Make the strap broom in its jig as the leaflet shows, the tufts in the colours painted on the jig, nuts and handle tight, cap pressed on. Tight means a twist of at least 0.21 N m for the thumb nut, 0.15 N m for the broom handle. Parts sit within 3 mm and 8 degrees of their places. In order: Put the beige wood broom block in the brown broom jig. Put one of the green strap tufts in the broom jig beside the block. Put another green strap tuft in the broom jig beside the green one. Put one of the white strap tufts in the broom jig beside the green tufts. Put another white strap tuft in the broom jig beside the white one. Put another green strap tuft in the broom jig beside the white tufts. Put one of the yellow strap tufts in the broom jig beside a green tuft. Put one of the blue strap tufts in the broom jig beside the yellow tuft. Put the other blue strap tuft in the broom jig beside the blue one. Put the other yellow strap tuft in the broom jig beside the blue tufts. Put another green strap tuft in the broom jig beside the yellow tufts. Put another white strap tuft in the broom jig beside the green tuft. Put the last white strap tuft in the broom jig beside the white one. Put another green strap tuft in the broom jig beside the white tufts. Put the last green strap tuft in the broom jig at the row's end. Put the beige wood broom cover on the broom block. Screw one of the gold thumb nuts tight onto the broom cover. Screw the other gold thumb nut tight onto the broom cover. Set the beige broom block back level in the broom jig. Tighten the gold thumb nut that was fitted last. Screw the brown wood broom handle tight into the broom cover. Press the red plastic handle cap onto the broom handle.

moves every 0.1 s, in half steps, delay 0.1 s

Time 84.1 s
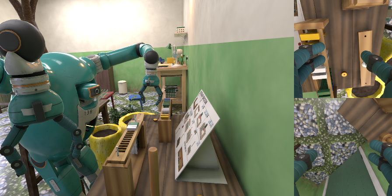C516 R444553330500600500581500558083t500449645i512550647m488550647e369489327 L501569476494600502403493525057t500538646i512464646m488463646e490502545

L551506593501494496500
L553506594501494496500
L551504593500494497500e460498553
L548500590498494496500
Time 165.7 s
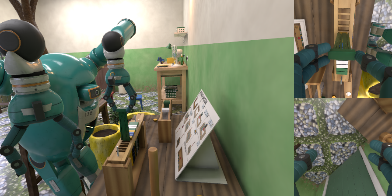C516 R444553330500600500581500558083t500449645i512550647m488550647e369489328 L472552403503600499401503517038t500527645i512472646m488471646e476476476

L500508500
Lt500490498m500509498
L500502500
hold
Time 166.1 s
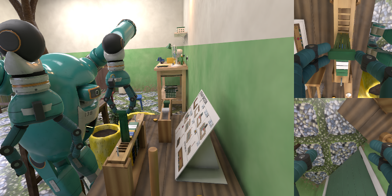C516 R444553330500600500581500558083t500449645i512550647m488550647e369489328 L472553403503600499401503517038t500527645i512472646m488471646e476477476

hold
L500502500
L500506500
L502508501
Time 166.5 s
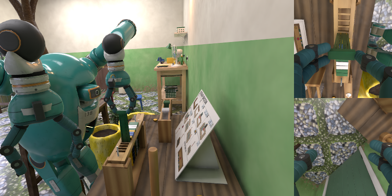C516 R444553330500600500581500558083t500449645i512550647m488550647e369489328 L472554403503600499401503517037t500526645i512472646m488471646e476477476

L500506503
hold
L500500500
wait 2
L500506500
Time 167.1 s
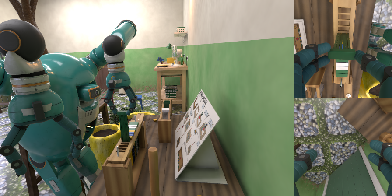C516 R444553330500600500581500558083t500449645i512550647m488550647e369489328 L472555404503600499401503517037t500526645i512472646m488471646e476477476

L500514500
L500526500
L500536497
L501544498
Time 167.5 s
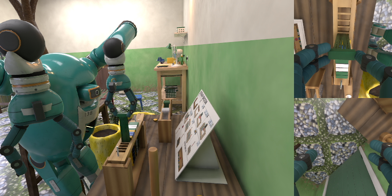C516 R444553330500600500581500558083t500449645i512550647m488550647e369489328 L472559403503600499401503517037t500526645i512472646m488471646e477480475

L501548498
L501550498
L501552498e501518486
L500550500
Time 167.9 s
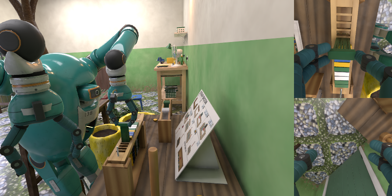C516 R444553330500600500581500558083t500449645i512550647m488550647e369489328 L472569403502600500401502517037t500526645i512473646m488471646e478484472

L500546500
L500540500
L500532500
L500524500
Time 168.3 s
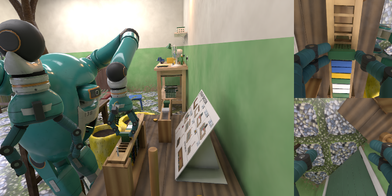C516 R444553330500600500581500558083t500449645i512550647m488550647e369489328 L472579403502600500401503517037t500526645i512473646m488471646e479489470

L499518502
hold
hold
hold
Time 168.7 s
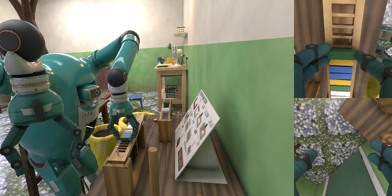C516 R444553330500600500581500558083t500449645i512550647m488550647e369489328 L472582403503600499401503517038t500527645i512473646m488471646e479490470

Lt500495498i500503499m500504499
Lt500501500i500501500m500501500
Lt500502500i500498500m500498500
Lt500502500i500497500m500497500
Lt500503500i500496500m500496500
Lt500509500i500492500m500492500
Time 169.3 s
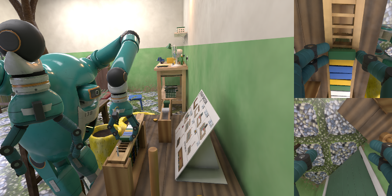C516 R444553330500600500581500558083t500449645i512550647m488550647e369489328 L472582403503600499401503517043t500530645i512470646m488469646e479490470

hold
Lm500496500
hold
hold
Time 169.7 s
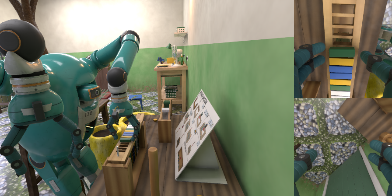C516 R444553330500600500581500558083t500449645i512550647m488550647e369489328 L472582403503600499401503517057t500538645i512463646m488463646e479490470

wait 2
L500492500
L500478500
L500460500
L502446504
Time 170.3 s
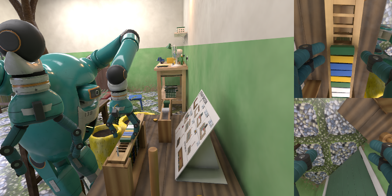C516 R444553330500600500581500558083t500449645i512550647m488550647e369489328 L472577403503600499401503517057t500538645i512463646m488463646e479487471

L513444526
L527456553
L541476574e522472572
L549492586
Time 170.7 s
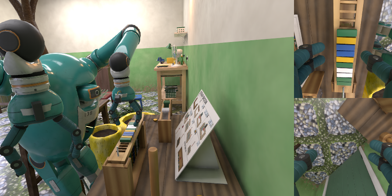C516 R444553330500600500581500558083t500449645i512550647m488550647e369489328 L476568411503600499401503517057t500538645i512463646m488463646e481482478

L549504593
L546502593502500501500
L546504593e515494587
L547500589
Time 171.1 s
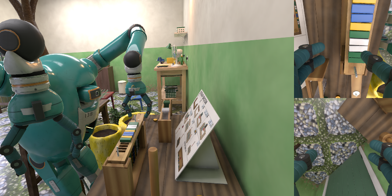C516 R444553330500600500581500558083t500449645i512550647m488550647e369490328 L486569430502600499401502517057t500538645i512463646m488463646e487480497

L548502590
L549510593
L550504591502498501500e498506586
L550502591
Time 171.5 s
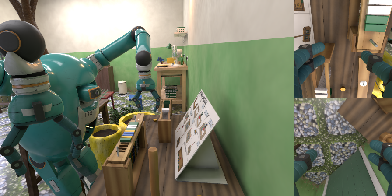C516 R444553330499600500581500558083t500449645i512550647m488550647e369489328 L498569452501600500401501516057t500538645i512463646m488463646e489481520

L551500590500500500500
L551510593500500503500e490516577
L554502592
L554502592
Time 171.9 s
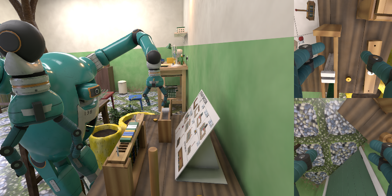C516 R444553330499600500581500558083t500449645i512550647m488550647e370489327 L510570472501600499401501516057t500538645i512463646m488463646e486483537

L554502589
L550504584502500501500
L539524570e491516534
L526544551
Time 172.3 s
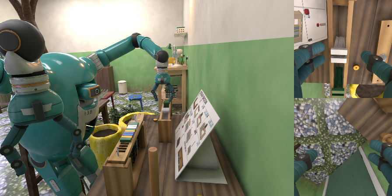C516 R444553330500600500581500558083t500449645i512550647m488550647e369489328 L520572489500600499401500516057t500538645i512463646m488463646e483487549

L512554527
L504552508
L499552502
L499544502
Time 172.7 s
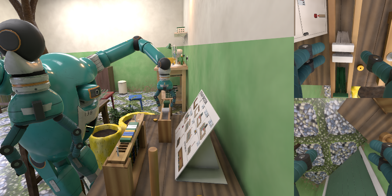C516 R444553330500600500581500558083t500449645i512550647m488550647e369489328 L522584493500600500401500516057t500538645i512463646m488463646e485492549

L499532502
L499522502
L500512500
hold
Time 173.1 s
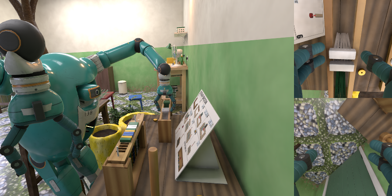C516 R444553330500600500581500558083t500449645i512550647m488550647e369489328 L522589493500600500401500516057t500538645i512463646m488463646e486495549

L500500500
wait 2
L499500502
L500502503
L500502503e500494497
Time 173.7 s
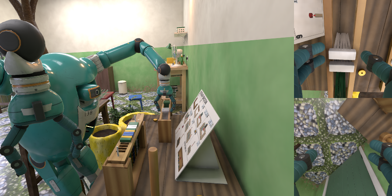C516 R444553330500600500581500558083t500449645i512550647m488550647e369489328 L522589494500600500401500516057t500538645i512463646m488463646e486495549

hold
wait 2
Lt500496500i500504500m500504500
Lt500495500i500505500m500505500
Lt500495500
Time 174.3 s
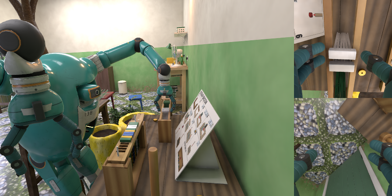C516 R444553330500600500581500558083t500449645i512550647m488550647e369489328 L522589494500600500401500516055t500536646i512465646m488464646e486494549

Lt500495500i500505500m500505500
Lt500495500i500505500m500504500
Lt500495500i500505500m500504500
Lt500495500i500500501m500504500
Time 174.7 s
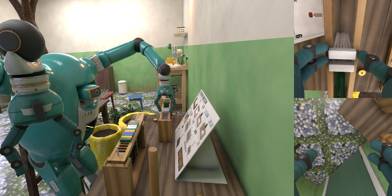C516 R444553330500600500581500558083t500449645i512550647m488550647e369489328 L522589494500600500401500516044t500530646i512469647m488469646e486494549

Lt500495500i500499500m500504500
Lt500498499i500502499m500501500
Lt500495498i500506498m500505499
Lt500491497i500509498m500509498
